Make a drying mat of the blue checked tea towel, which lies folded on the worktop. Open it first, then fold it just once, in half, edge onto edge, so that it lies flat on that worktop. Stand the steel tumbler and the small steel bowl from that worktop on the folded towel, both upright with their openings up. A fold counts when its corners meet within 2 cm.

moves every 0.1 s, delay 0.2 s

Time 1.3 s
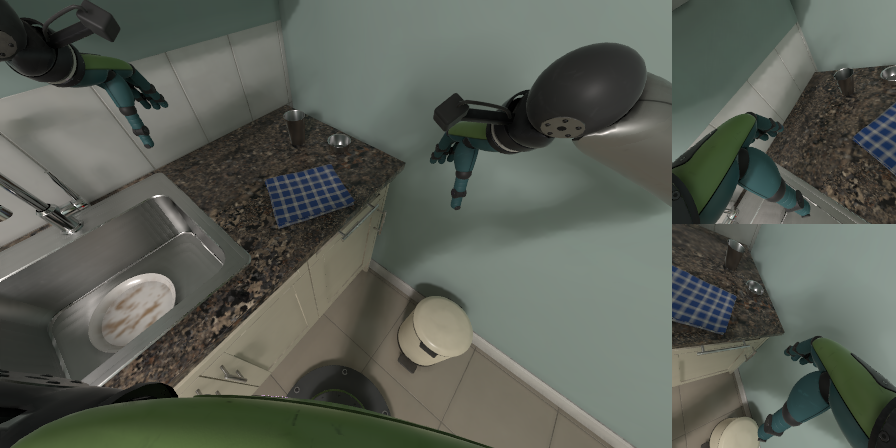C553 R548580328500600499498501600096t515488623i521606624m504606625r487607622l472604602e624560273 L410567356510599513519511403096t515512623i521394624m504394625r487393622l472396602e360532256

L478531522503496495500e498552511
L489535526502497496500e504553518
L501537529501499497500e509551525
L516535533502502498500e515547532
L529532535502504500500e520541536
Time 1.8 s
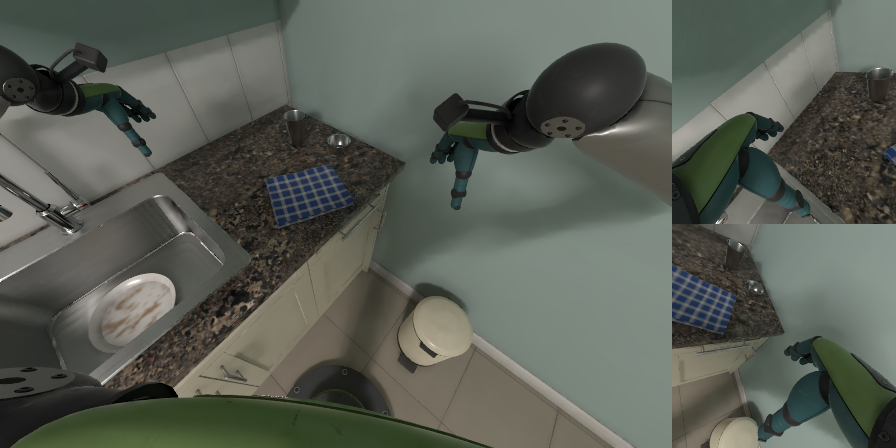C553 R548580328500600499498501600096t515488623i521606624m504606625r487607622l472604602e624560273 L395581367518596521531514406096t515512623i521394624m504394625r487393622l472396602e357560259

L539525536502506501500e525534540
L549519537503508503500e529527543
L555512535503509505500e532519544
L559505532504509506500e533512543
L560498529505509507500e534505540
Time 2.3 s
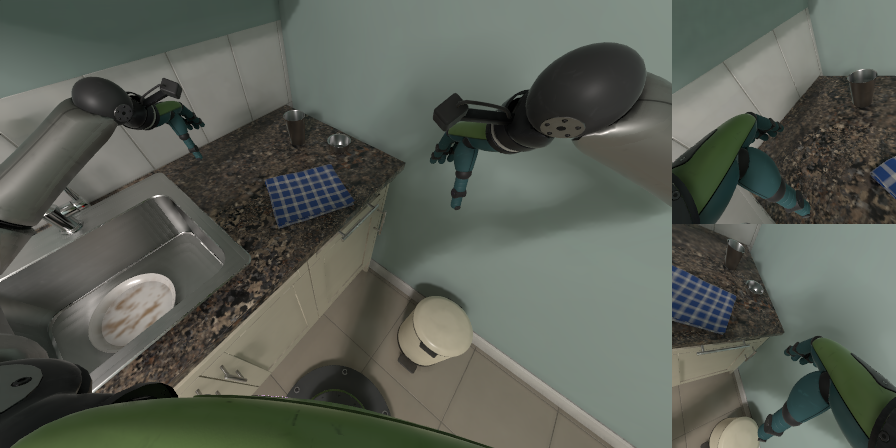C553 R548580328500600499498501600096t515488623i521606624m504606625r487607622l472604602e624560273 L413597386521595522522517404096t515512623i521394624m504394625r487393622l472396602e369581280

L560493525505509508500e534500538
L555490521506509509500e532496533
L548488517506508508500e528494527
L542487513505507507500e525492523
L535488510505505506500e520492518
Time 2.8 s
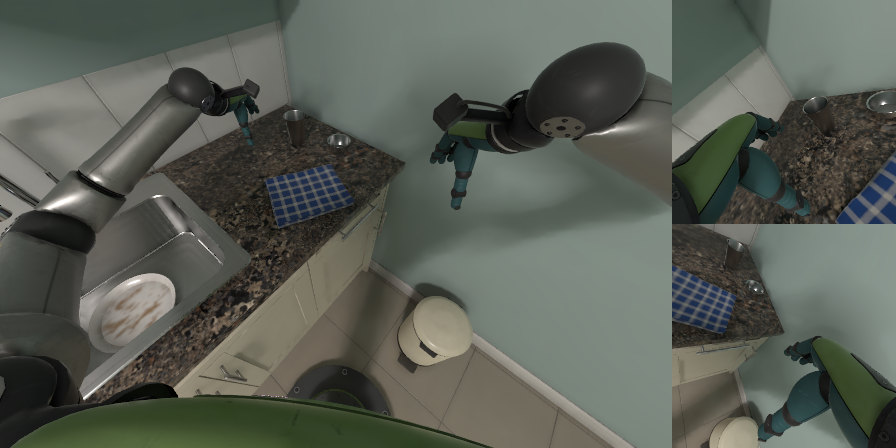C553 R548580328500600499498501600096t515488623i521606624m504606625r487607622l472604602e623560273 L444595401511596527502527404096t515512623i521394624m504394625r487393622l472396602e388583301

L527490506504504505500e516493513
L518493504503503503500e511495508
L508496502
L503499500
L501500500500500500500
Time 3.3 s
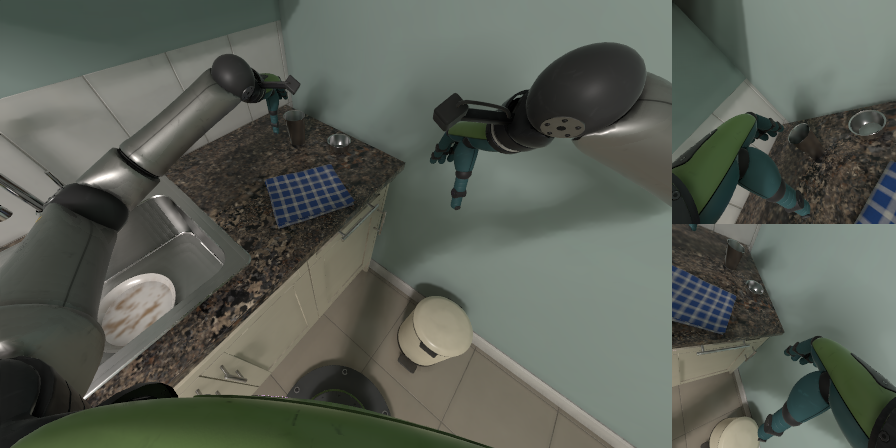C553 R548580328500600499498501600096t515488623i521606624m504606625r487607622l472604602e623560273 L461589406504594533489534406096t515512623i521394624m504394625r487393622l472396602e398579310

L500500500
hold
hold
L501505517501500500500
L502511534
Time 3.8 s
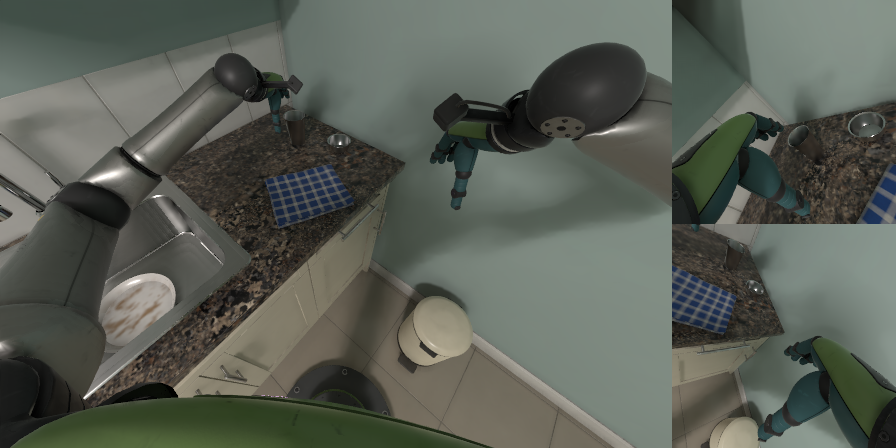C553 R548580328500600499498501600096t515488623i521606624m504606625r487607622l472604602e624560273 L462589407504594534489534407096t515512623i521394624m504394625r487393622l472396602e398579311

L503515544501499500500
L502515547502499500500
L502516549502499500500
L502515549502499500500
L502513544502499500500
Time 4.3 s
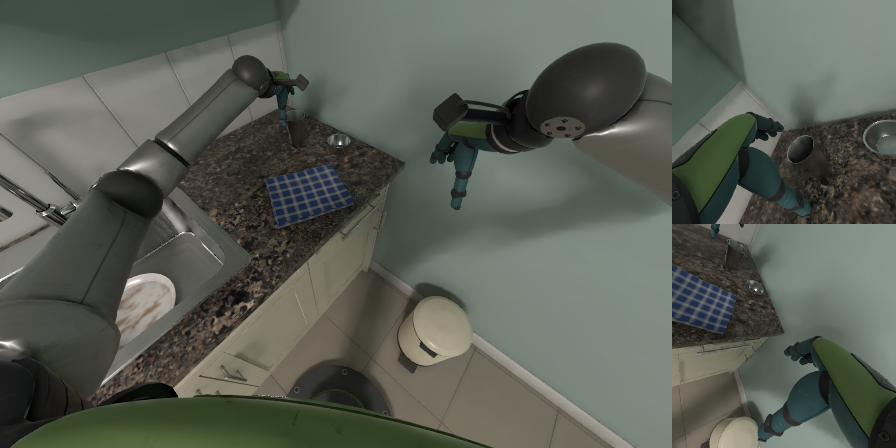C553 R548580328500600499498501600096t515488623i521606624m504606625r487607622l472604602e624560273 L463596426504594535490535407096t515512623i521394624m504394625r487393622l472396602e410579317

L502510535
L501506521502499500500
hold
hold
L499500500
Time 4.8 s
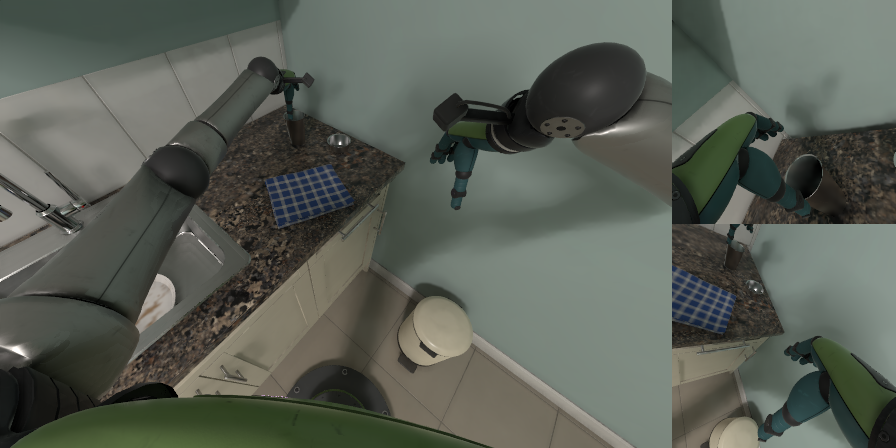C553 R548580328500600499498501600096t515488623i521606624m504606625r487607622l472604602e623560273 L464602444504593537491537407096t515512623i521394624m504394625r487393622l472396602e432573324

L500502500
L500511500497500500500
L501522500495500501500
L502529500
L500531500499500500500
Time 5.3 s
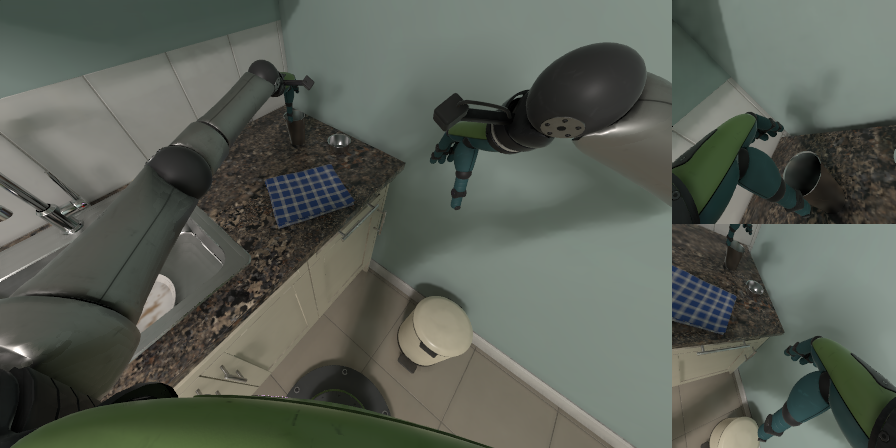C553 R548580328500600499498501600096t515488623i521606624m504606625r487607622l472604602e624560273 L464605444504594534491535407096t515512623i521394624m504394625r487393622l472396602e433573324

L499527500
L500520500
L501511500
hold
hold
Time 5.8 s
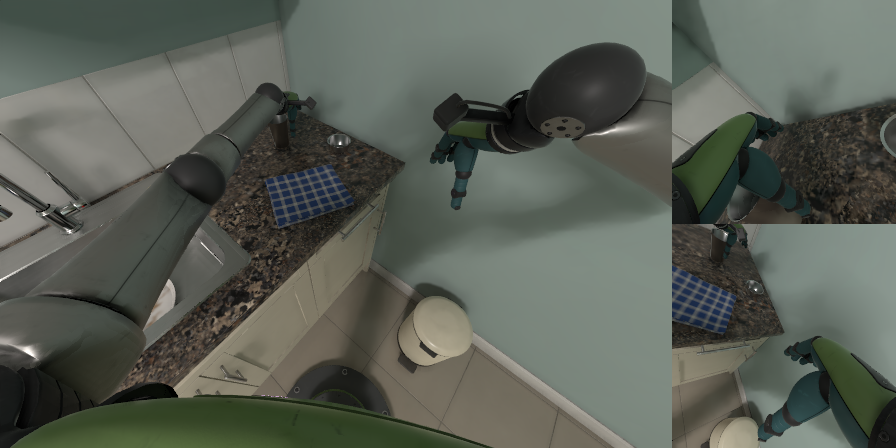C553 R548580328500600499498501600096t515488623i521606624m504606625r487607622l472604602e624560273 L465618444503594533491533406096t515512623i521394624m504394625r487393622l472396602e438576324

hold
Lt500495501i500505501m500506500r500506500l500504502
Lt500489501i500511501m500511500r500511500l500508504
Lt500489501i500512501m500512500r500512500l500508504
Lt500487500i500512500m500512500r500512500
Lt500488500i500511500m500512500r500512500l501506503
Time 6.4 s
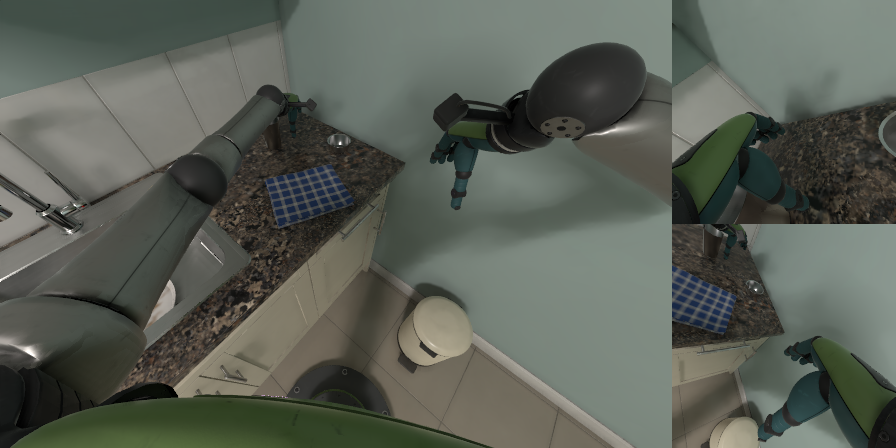C553 R548580328500600499498501600096t515488623i521606624m504606625r487607622l472604602e624560273 L465619444503594533491533406087t515504624i521403626m504402625r488401622l472401605e438577324

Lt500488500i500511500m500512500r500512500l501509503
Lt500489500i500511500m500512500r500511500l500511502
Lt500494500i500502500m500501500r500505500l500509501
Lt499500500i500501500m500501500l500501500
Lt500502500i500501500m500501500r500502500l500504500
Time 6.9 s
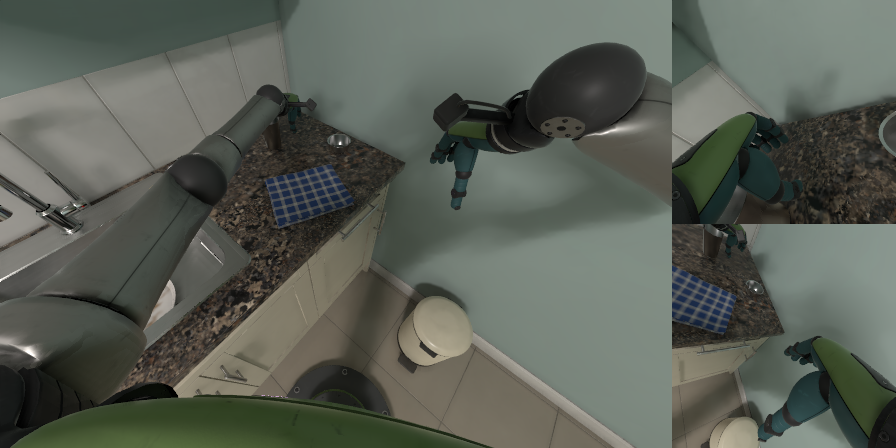C553 R548580328500600499498501600096t515488623i521606624m504606625r487607622l472604602e624560273 L465619444503594533491533406052t515487624i521420626m504420625r488419622l473414609e438577324

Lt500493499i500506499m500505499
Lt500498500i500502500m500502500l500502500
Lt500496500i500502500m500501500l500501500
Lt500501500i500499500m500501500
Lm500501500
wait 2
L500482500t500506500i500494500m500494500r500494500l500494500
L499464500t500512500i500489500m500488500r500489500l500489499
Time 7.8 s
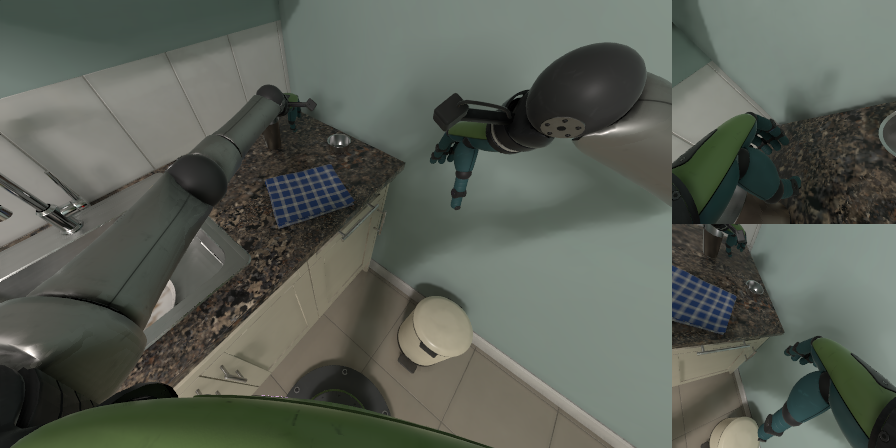C553 R548580328500600499498501600096t515488623i521606624m504606625r487607622l472604602e624560273 L465619444503594533491533406047t515484624i521422625m504422625r488421622l472419609e438577324

L495453498498500500500t500516500i500484500m500484500r500484500l500486497e487479503
L488456496496498501500t500518500i500483500m500482500r500485500l500486495e486477503
L473473491493496503500t500514500i500489501m500486500r500488500l500489495
L461492487489494504500m500492500r500491500l500494497
L460502487489494504500i500497500
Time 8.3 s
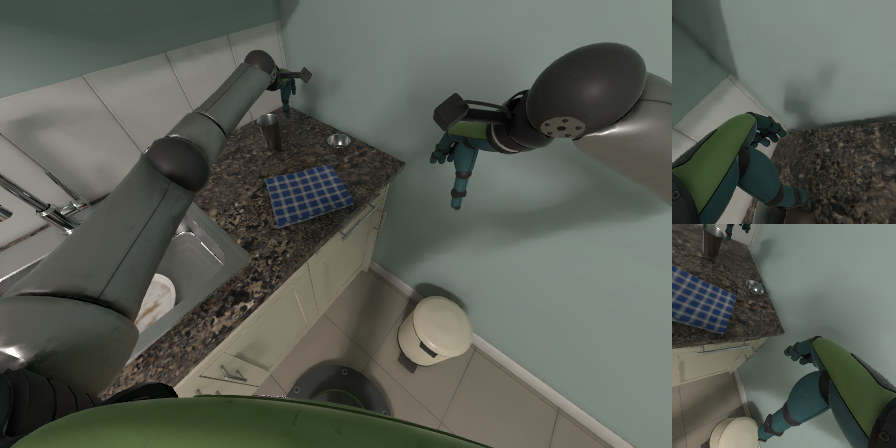C553 R548580328500600499498501600096t515488623i521606624m504606625r487607622l472604602e624560273 L461600443501596529492529405085t515503624i521403625m504403625r488404622l472403606e433569325

L466504489491495504500
L480503493494497502500
hold
L500500500l500501501
hold
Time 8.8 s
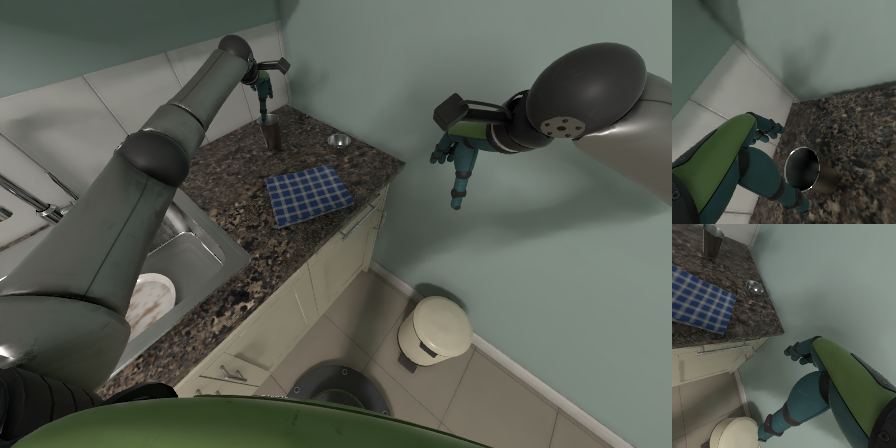C553 R548580328500600499498501600096t515488623i521606624m504606625r487607622l472604602e624560273 L444600437494599514499514401095t515509624i521398625m504398625r487397622l472399604e426566324

L499501500501500500500l500499500
L499509501504500498500
L497520503506500496500
L498529503506500495500
L499533502504500497500
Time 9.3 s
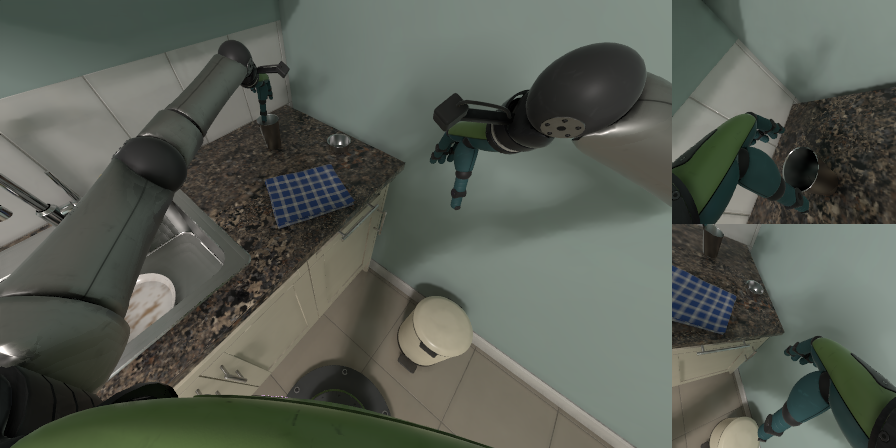C553 R548580328500600499498501600096t515488623i521606624m504606625r487607622l472604602e623560273 L444602437495598517499517401095t515508624i521398625m504398625r487397622l472399604e424568323

L499531500
L500522500
L500512500
hold
L500501500
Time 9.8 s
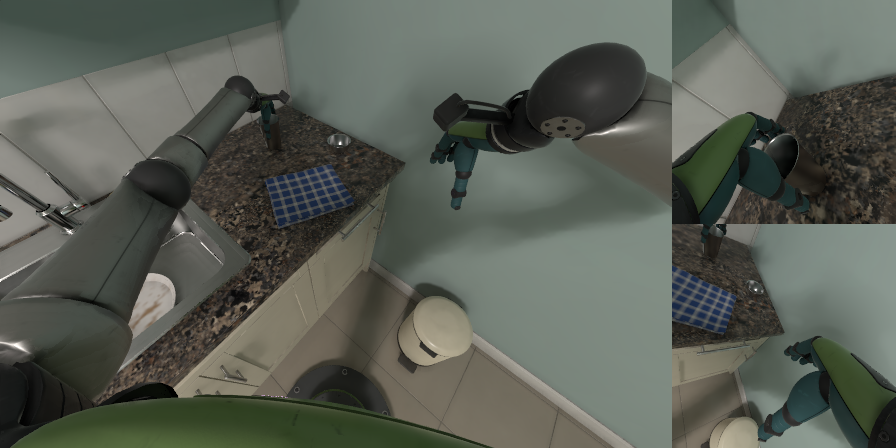C553 R548580328500600499498501600096t515488623i521606624m504606625r487607622l472604602e624560273 L443617438500597522500522403095t515508624i521398625m504398625r487397622l472399604e422577321

hold
Lt500497500i500501500m500503500r500502500l500503501
Lt500492500i500506500m500508500r500507500l500507503
Lt500488500i500511500m500512500r500511500l500511504
Lt500489500i500511500m500512500r500511500l500512503
Lt500489500i500510500m500512500r500511500l499511501
Lt500488500i500511500m500512500r500511500l499506499
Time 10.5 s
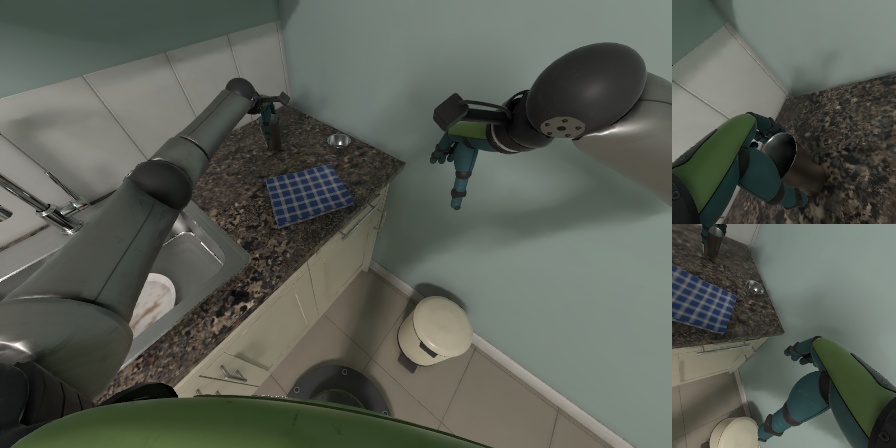C553 R548580328500600499498501600096t515488623i521606624m504606625r487607622l472604602e624560273 L444618438499597522500522403081t515501625i521405626m504405625r488404622l473409608e423578321

Lt500499500i500510500m500503500r500511500
Lt500496500i500499500m500501500r500503500l500495499
Lt500486499i499500500m500502499
Lt501476498i500504500m500504499
Lt501476498i500509500m500506499
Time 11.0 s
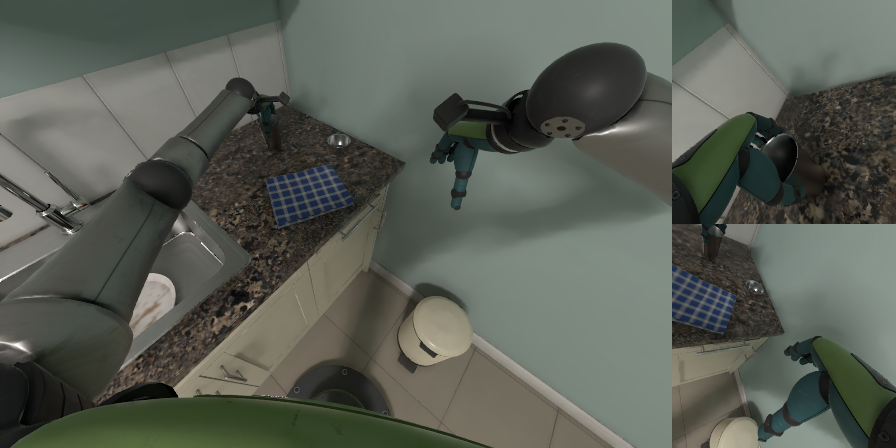C553 R548580328500600499498501600096t515488623i521606624m504606625r487607622l472604602e624560273 L444618438499597522500522403065t515496624i521416626m504414626r488419622l472419609e423578321

Lt501477498i500512500m500510499r500503500l500502500
Lr500504500
Lr500504499
Li499511499m501510499r500504499
L500497500
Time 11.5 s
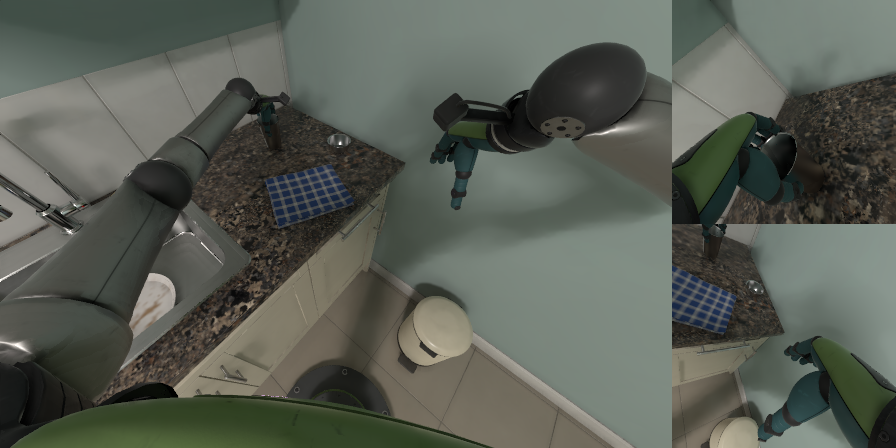C553 R548580328500600499498501600096t515488623i521606624m504606625r487607622l472604602e624560273 L444618438500597522500522403063t515491624i521414626m504413625r487418622l473417609e423578321

L497484498
L490473495500499499500
L475478489500496499500e470496492
L462492483500494500500
L455499479500493500500
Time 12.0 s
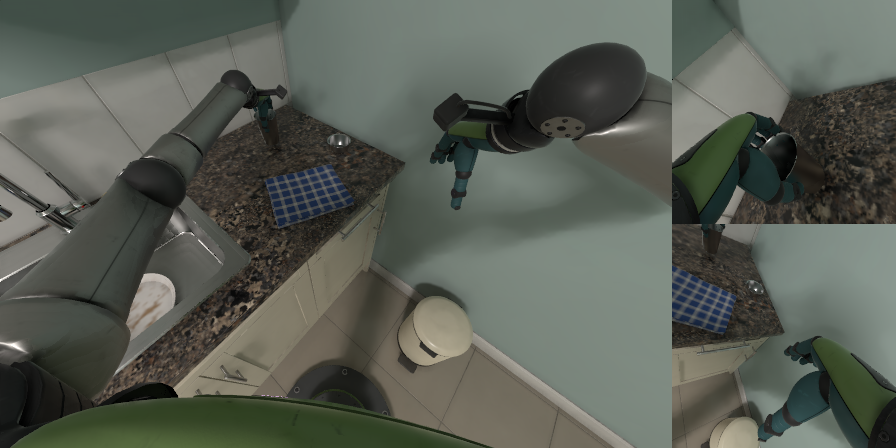C553 R548580328500600499498501600096t515488623i521606624m504606625r487607622l472604602e624560273 L442612437500597522501522403062t516492625i521415625m504414625r487419621l473417609e419576321

L454500478500493500500t500476497r501503500
L456500479500493500500
L455501479500492500500
L454500479499492500500
L454500479499493500500e471497479
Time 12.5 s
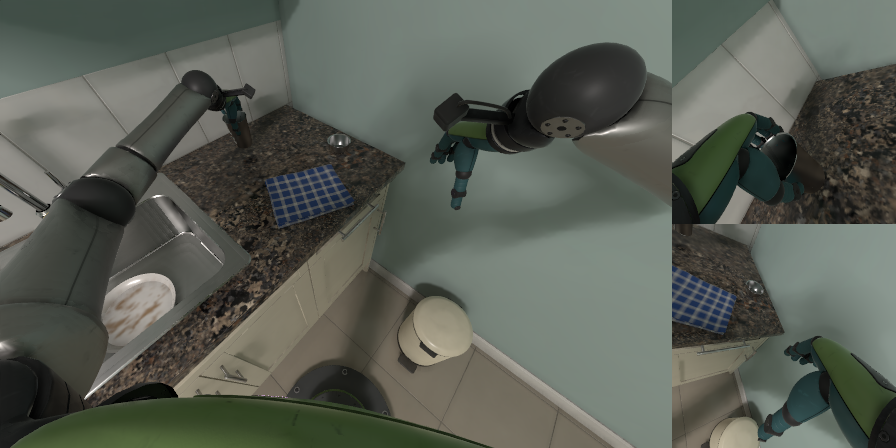C553 R548580328500600499498501600096t515488623i521606624m504606625r487607622l472604602e624560273 L418610427497597523513523404062t515492625i521415625m504414625r487419622l473417609e399579311

L455500479500493500500e472496478
L455501479500493500500e474497478
L459507481500494499500e479499480
L467514485500495499500
L480519491499497500500
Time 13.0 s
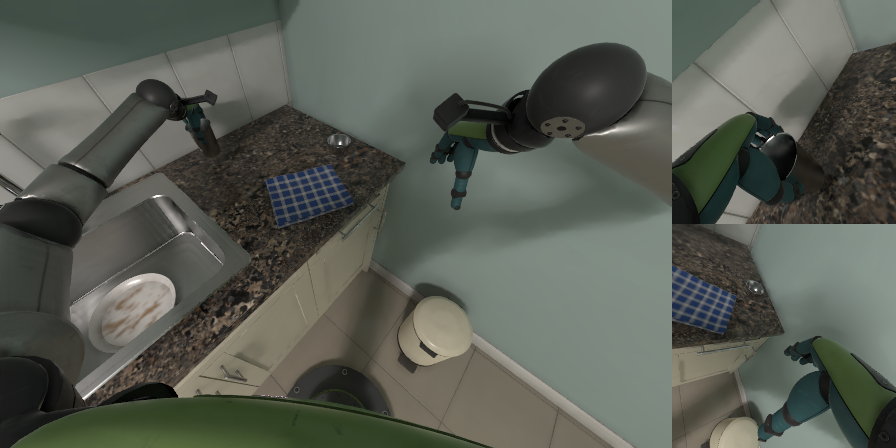C553 R548580328500600499498501600096t515488623i521606624m504606625r487607622l472604602e624560273 L393610415493597522527523406062t515492625i521415625m504414625r487419622l473417609e383579299

L494519497
L500513500
hold
hold
Lt499476497
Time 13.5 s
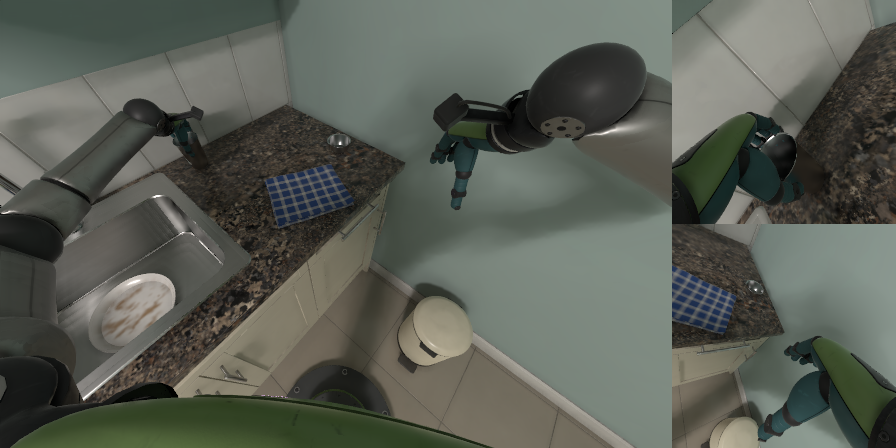C553 R548580328500600499498501600096t515488623i521606624m504606625r487607622l472604602e624560273 L384618411493598521531522408062t515492625i521415625m504414625r487419622l473417609e379580294

Lt499482498i500507500m500507499r500502500
L500502500t500494500i500502500m500502500r500501500
Lt500501500i500499500m500499500r500499500
Lt500501500i500499500m500499500l500498500
Lt500502500i500498500m500498500r500498500l500497500
Lt500502500i500498500m500498500r500497500l500496500
Lt500506500i500494500m500495500r500492500l501496500
